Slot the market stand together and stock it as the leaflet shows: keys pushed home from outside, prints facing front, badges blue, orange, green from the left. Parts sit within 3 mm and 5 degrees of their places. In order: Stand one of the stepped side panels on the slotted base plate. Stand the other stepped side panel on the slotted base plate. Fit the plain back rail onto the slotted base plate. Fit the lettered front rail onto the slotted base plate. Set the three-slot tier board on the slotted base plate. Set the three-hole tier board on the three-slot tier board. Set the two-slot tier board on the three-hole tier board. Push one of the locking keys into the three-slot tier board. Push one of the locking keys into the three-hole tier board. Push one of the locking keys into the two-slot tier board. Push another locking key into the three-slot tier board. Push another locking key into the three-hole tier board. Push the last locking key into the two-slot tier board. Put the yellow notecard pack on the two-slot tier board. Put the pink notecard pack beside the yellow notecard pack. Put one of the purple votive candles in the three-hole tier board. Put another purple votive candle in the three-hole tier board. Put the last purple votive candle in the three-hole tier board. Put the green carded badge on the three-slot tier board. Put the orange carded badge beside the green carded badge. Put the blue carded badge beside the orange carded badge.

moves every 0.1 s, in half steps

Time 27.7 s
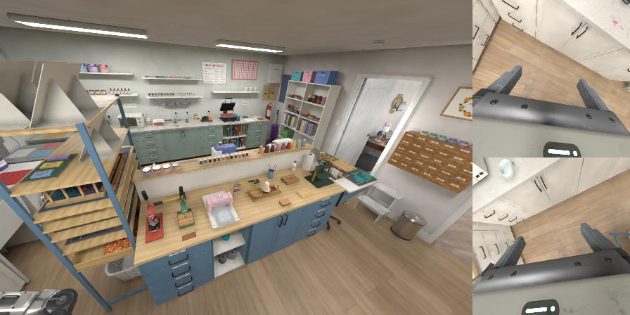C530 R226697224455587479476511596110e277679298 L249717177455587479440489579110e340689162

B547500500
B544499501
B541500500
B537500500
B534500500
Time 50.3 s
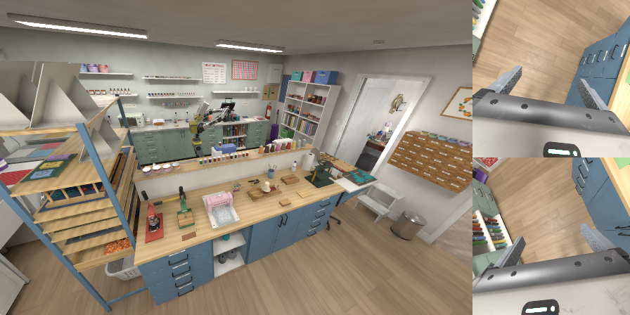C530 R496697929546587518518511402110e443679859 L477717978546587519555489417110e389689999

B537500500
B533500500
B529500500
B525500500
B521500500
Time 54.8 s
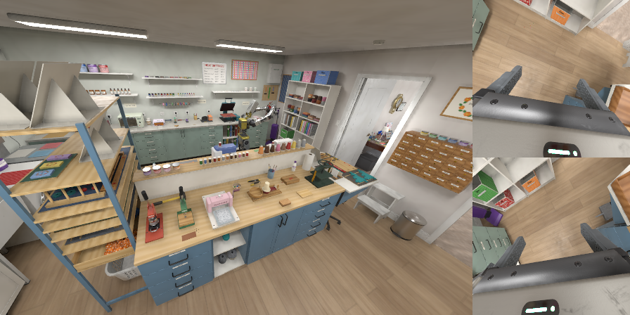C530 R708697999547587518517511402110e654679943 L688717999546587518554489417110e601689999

B567500499
B565500499
B563500500
B560500500
B557500500
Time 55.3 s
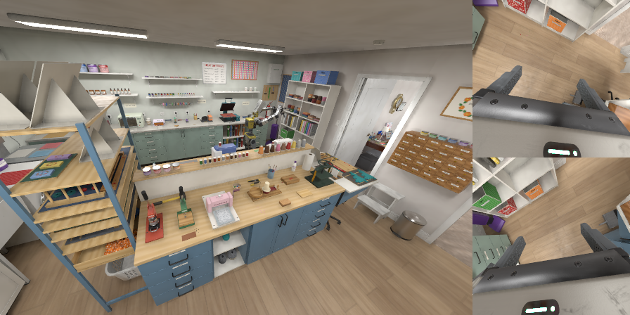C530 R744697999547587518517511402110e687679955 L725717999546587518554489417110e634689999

B555500499
B552499499
B549500500
B545500500
B542500500
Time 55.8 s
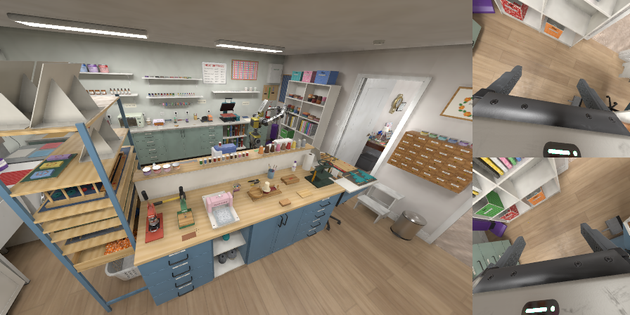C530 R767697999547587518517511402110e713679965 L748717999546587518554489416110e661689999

B538500500
B535500500
B531500500
B527500500
B522500500
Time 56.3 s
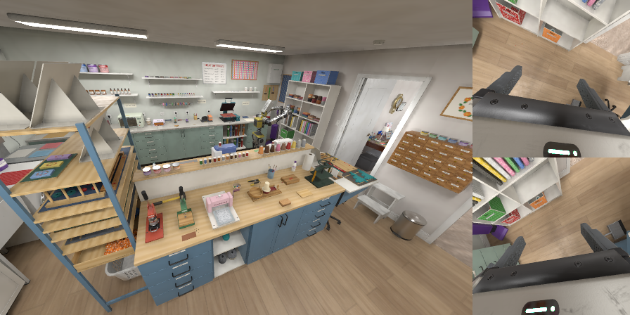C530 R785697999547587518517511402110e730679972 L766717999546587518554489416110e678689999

B518500500
B514500500
B510500499
B506500500
B503500499
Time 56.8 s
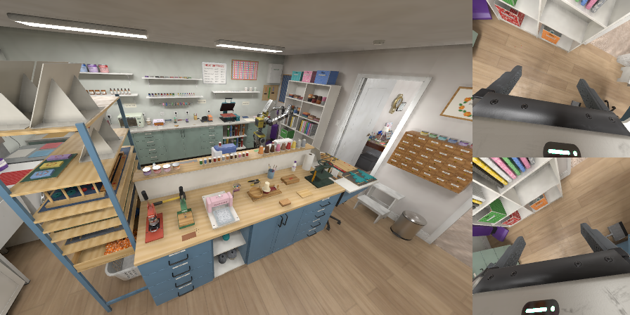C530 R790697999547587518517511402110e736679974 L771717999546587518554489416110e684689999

B505500496
B511500491
B518500486
B525499480
B532499475
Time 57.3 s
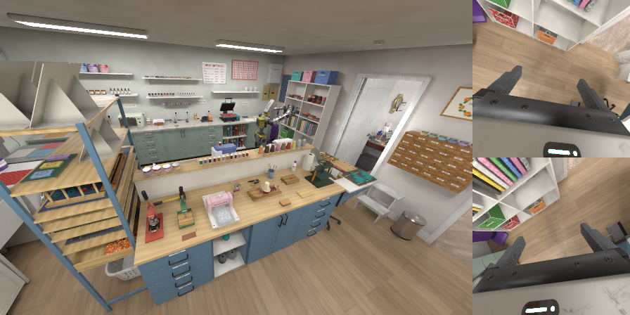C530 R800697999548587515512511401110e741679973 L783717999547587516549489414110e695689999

B538499470
R504502498 L504502498 B543499465
B549498460
B554498456
B558498453
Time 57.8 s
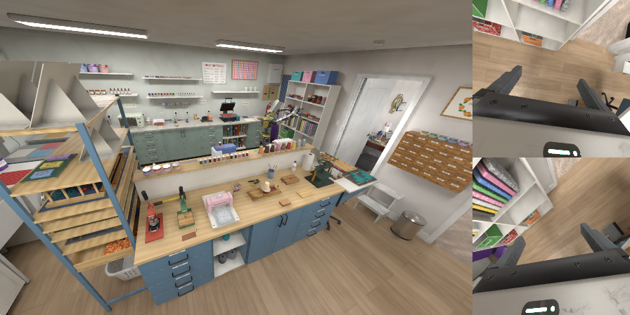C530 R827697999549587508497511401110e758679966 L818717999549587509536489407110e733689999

B561497450
B565497447
L501500497 B568496445
R501502497 B570496443
B571496442
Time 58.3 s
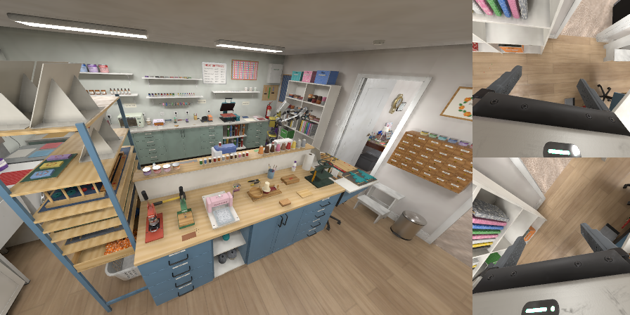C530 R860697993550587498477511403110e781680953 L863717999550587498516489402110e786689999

B571496442
B572496442
B571496442
B570497443
B568497445
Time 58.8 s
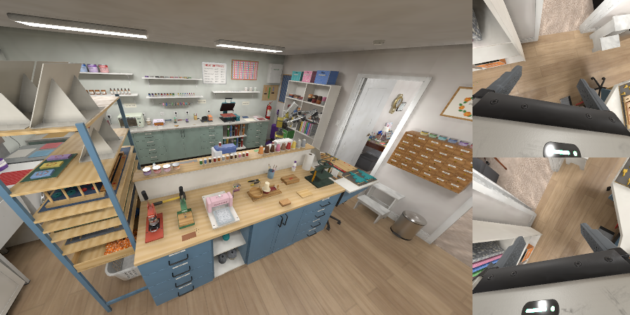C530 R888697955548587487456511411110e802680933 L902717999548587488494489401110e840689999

R498498501 B566497447
B562497449
B558497452
B554498456
B549498460
